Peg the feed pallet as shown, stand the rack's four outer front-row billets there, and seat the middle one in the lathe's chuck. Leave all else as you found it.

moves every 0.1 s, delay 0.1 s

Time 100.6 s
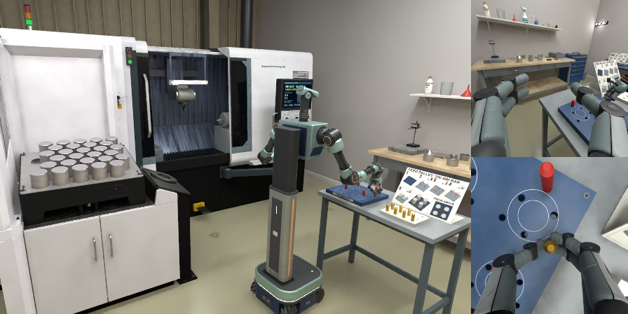C515 R777720826519594527588497452010t500485645i512509646m488515646e700673766 L693656925600500502502501400066t500542645i512459647m488459647e564671890

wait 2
Rt500504499i500499500m500496499
Rt500499500i500499500m500499500
Rt500498500i500501500m500501500
Rt500497500i500503500m500503500
Rt500497500i500505500m500504500
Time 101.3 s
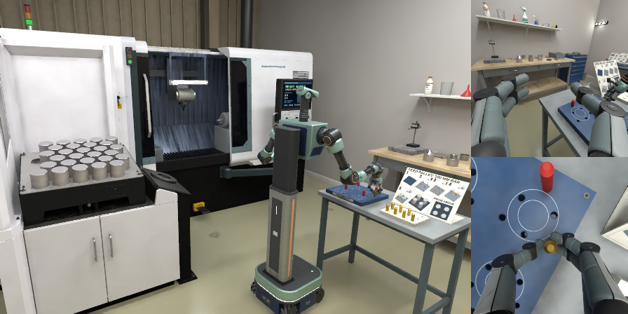C515 R777720826519594527588497452013t500483645i512510647m488516646e700673766 L693655925600500502502501400066t500542645i512459647m488459647e564671890

Rt500492500i500514500m500509500
Rt500491500i500518499m500510500
Rt500492500i500513500m500507500
hold
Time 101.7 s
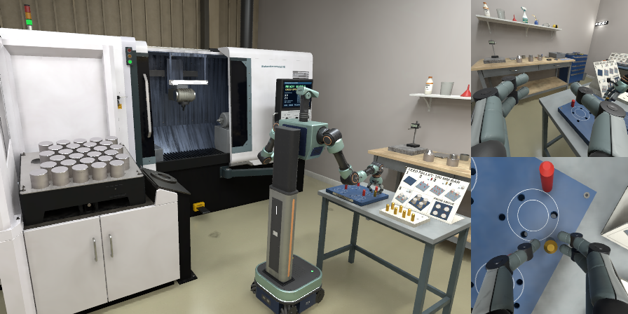C515 R777720826519594527588497452032t500475645i512524646m488525646e700673766 L693655925600500502502501400066t500542645i512459647m488459647e564671890

hold
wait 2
R499492499
R499479500
R501469493
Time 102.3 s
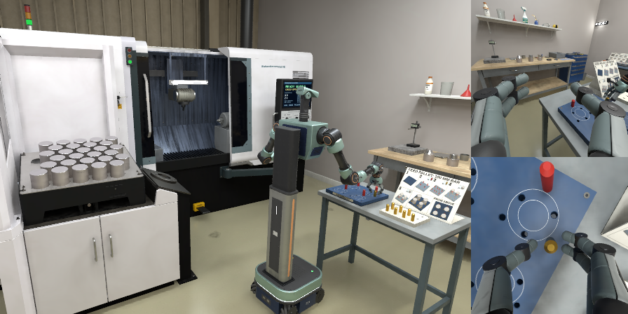C515 R777719826519594527588497452038t500472645i512527647m488527646e700673766 L693655925600500502502501400066t500542645i512459647m488459647e564671890

R504465481501498500500
R509472462502495500500
R514485443503493500500
R517495431503492500500
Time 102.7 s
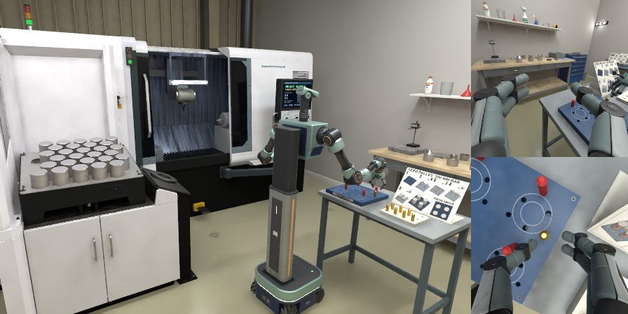C515 R778707819518594529589497454038t500472645i512527647m488527646e705671757 L693656926600500501501501400066t500542645i512459647m488459647e564671890

R518499429503492500500
R518498430503492500500
R518498430503492500500
R519497430503492500500
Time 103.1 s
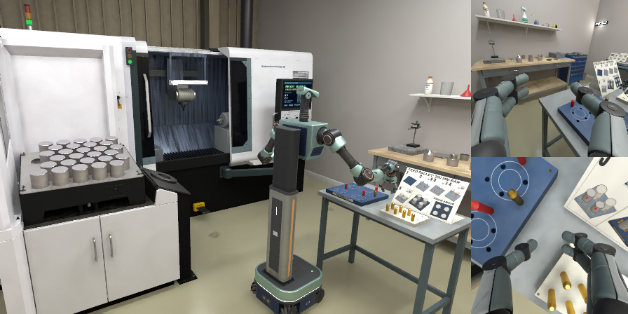C515 R786706791515593534594498465038t500472645i512527647m488527646e710658729 L693655925600500501501501400066t500542645i512459647m488459647e564671890

R519498429504492499500
R518498432504492499500
R517498433503492499500
R515503441502493500500
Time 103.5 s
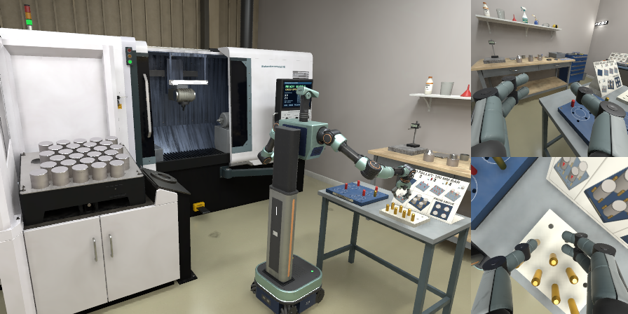C515 R794706762511591540597499476038t500472645i512527647m488527646e712642714 L693655925600500501501501400066t500542645i512459647m488459647e564671890

R512511453501494500500
R507521470501496500500
R503528487
R500529497
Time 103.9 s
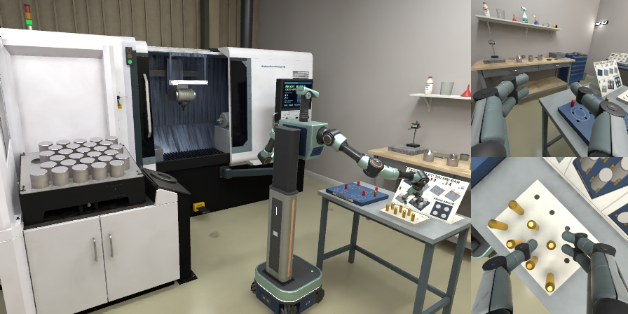C515 R800710742508589544599500484038t500472645i512527647m488527646e717641718 L694655925600500502502501400066t500542645i512459647m488459647e564671890

R498524500
R498515500
R498507500
hold
